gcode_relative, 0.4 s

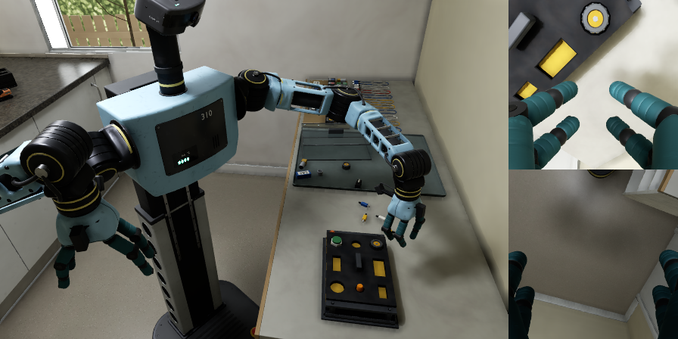R 329 -334 419, 0 0 -100, 57 82 0, 112, tips 19 -66 131, 19 66 131, -19 66 131, -19 -66 131. L 546 319 159, 9 1 -100, 13 99 2, 27, tips 19 22 131, 19 -21 131, -19 -21 131, -19 21 131. Base. Camera 800 -414 881, -61 54 -58, 69 72 -5

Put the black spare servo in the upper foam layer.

T2 G91 G1 X-65.4 Y59.0 Z-12.4 A0.6 B0.9 C-13.8 S26.8
